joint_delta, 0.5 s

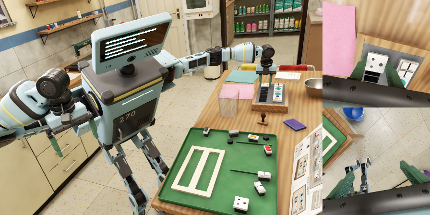R joints 164 68 -96 111 -60 116 -130, 380 -359 337, 0 0 -100, 0 -100 0, 110. L joints 98 86 -70 42 90 -88 -106, 326 815 63, -1 0 -100, 89 46 -1, 44. Torso joints 365. Base. Camera 1068 -480 757, -73 49 -48, 62 77 -16

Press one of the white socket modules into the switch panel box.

R500498500499500500501500 L491493499490502508497490 B500500500
